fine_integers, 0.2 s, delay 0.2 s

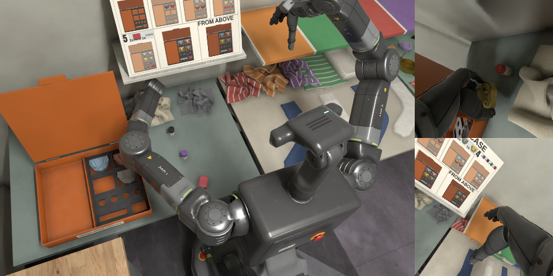R 471 -150 1306, 0 0 -100, 100 0 0, 96, tips 15 -12 123, 21 106 124, 4 106 125, -13 107 122, -28 104 102. L 596 374 856, -32 21 -92, -44 -90 -5, 45, tips 15 -5 125, 16 -86 125, 6 -45 63, -10 -42 56, -22 -41 51. Base. Camera -132 360 1901, 46 -23 -86, -34 -94 7
47133,-14979,130601,-22228,-22191,3,9600,1496,-1198,12308,2111,10564,12424,395,10618,12530,-1254,10668,12163,-2815,10435,10223,59592,37380,85561,-28849,6517,5549,4474,1521,-540,12454,1551,-8563,12538,610,-4465,6307,-1046,-4237,5609,-2196,-4135,5113,0,0,0

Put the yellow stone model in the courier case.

47123,-14995,130602,-22228,-22187,-5,9600,1493,-1193,12310,2112,10562,12425,393,10616,12531,-1256,10666,12164,-2816,10434,10224,57885,33777,86086,-27522,9844,5205,2932,1622,-3251,12154,1737,-5899,12150,612,-4471,6306,-1066,-4261,5578,-2156,-4132,5111,7,-6,-1
